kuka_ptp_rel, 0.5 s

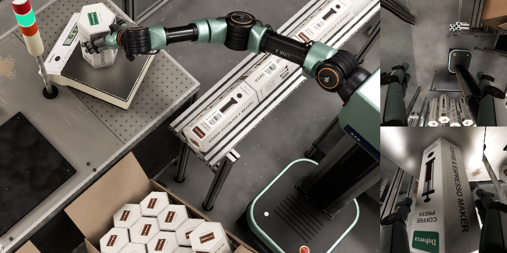R joints 21 72 62 -155 80 154, 405 -869 1197, 0 -69 -72, 100 0 1, 125, tips 0 -72 146, 12 70 147, -12 71 148. L joints 12 116 140 -64 78 -46, 314 325 1269, 0 0 -100, 0 -100 0, 126, tips 0 75 145, 12 -74 147, -12 -74 147. Torso joints 859. Camera 983 -82 2796, -32 -21 -92, -71 70 8

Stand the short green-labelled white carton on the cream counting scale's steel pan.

R: PTP_REL {A1 4.43, A2 -1.91, A3 9.47, A4 3.72, A5 17.86, A6 6.35}
R: GRIP(126.1)
R: SET_index({index_x 0.0, index_y 1.6, index_z 0.1})
R: SET_middle({middle_x 0.0, middle_y 1.1, middle_z 0.3})
L: PTP_REL {A1 -0.28, A2 0.63, A3 -0.06, A4 0.26, A5 -0.57, A6 -0.22}
